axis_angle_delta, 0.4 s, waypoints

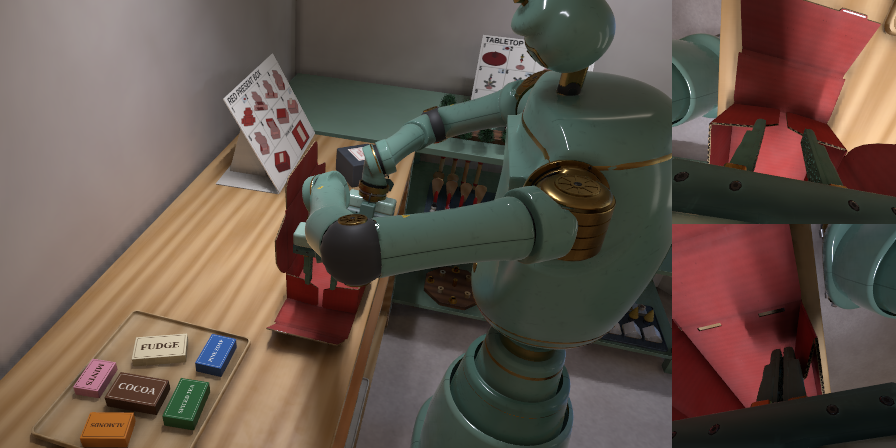R 407 -70 847, 5 24 -97, -100 4 -4, 2. L 456 124 880, 1 -1 -100, 100 -1 1, 42. Base. Camera 255 945 1597, 17 -81 -56, -97 -25 5

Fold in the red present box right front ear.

right position: 2.5 -8.2 0.7; rotation: 0.65 -0.73 -0.21 6.2; gripper: 0.6
left position: 0.0 0.0 -0.5; rotation: 0.88 0.41 0.23 0.3; gripper: 4.4
base: 0.0 0.0 0.0
